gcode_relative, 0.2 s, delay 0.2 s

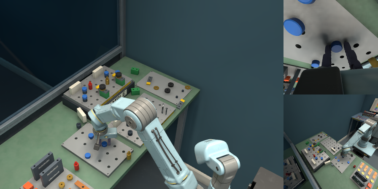R 565 -47 891, 0 -1 -100, -72 -70 1, 31. Base. Camera -138 662 2070, 42 -63 -66, -81 -59 4

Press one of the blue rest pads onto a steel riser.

G91 G1 X-0.6 Y-0.8 Z1.0 A0.0 B0.0 C0.0 S18.9
